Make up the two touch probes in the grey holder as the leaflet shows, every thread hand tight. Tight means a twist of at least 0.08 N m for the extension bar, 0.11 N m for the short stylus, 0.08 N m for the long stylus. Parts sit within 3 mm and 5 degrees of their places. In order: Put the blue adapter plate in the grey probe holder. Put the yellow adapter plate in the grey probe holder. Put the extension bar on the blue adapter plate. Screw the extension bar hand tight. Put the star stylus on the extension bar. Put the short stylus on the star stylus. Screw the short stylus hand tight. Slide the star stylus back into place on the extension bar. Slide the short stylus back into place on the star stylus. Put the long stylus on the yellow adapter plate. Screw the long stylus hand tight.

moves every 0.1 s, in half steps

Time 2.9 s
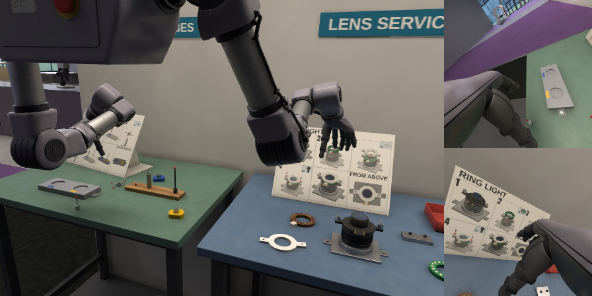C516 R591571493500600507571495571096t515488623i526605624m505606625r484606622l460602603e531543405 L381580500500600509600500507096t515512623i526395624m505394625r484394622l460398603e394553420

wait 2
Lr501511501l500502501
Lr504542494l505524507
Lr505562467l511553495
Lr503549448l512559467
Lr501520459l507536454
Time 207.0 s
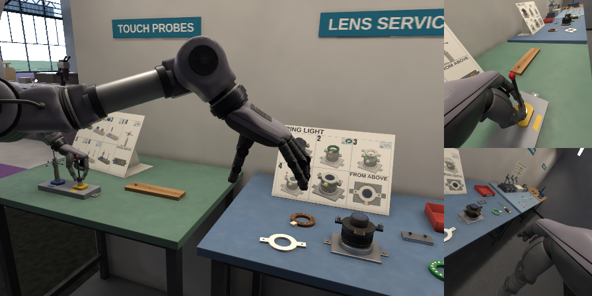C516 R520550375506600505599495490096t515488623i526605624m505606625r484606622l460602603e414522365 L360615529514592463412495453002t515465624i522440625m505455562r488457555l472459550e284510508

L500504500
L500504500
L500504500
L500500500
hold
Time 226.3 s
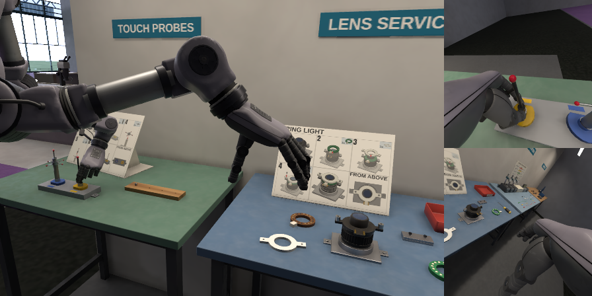C516 R520550375506600505599495490096t515488623i526605624m505606625r484606622l460602603e414522365 L362616527458591502482489598003t514466624i521442626m505455562r488457555l472460551e328528510

L498500506500454500500t500501500i500499500
L498500510500420500500
L496500512500398500500t501500500i500499500
L492500510500386500500t500501500
L490500508500382498500t500504500i500495500m500500501r500501501l500501501
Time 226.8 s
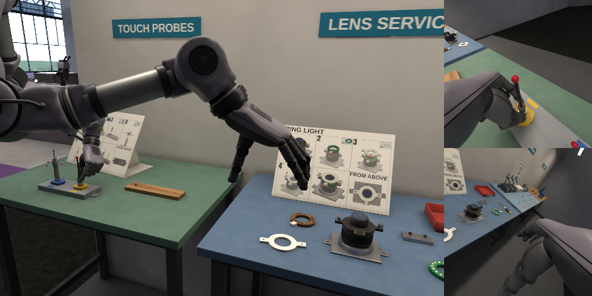C516 R520551375506600505599495490096t515488623i526605624m505606625r484606622l460602603e414522365 L362616529465590475424488564006t514468624i522439626m505456563r488457555l472460551e312521519

L490500508502378498500t501504500m500501506r500502505l500501504
L486500506502380498500m500502507r500502507l501502505
L488500502500386498500m500501507r500502506l500502505
L488500500500404496500t500495500i499506500m500499507r500501506l500501505
L494500498502434496500
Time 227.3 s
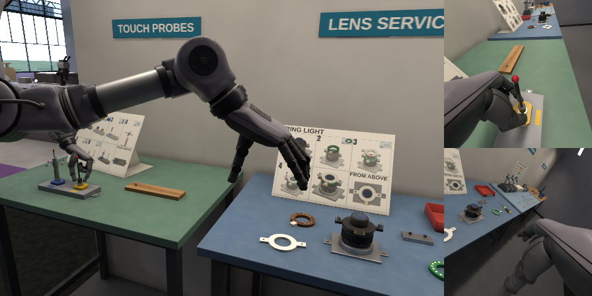C516 R520551375506600505599495490096t515488623i526605624m505606625r484606622l460602603e414522365 L360616529502590457405488470009t515471624i522436626m505457572r489460564l473463558e289511514

L498498498502460498500t500495500i499507499
Lt500496500i499507499
Lt501498499i500505498
Lt501492498i499509497m500500498r500500499l500500499
Lt502487496i499513495m500500497r500500497l500500497
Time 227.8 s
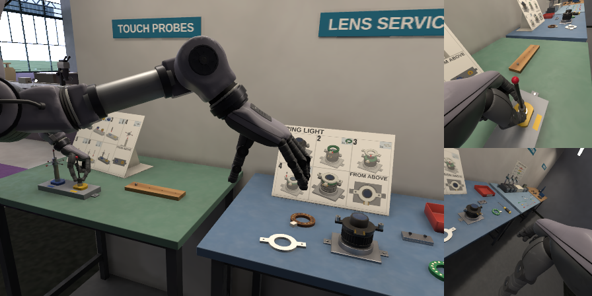C516 R520550375506600505599495490096t515488623i526605624m505606625r484606622l460602603e414522365 L360616529510591459412489454004t514468625i521442626m505456575r489460566l473463559e286511509

Lt503485495i499514494m500500497
L500500500t503485495i499515494m500500497r500500497l500500497
Lm500500497r500500497l500500498
L500500500500506500500m500500497l500500498
L502500500500520500500m500500497r500500497l500500498
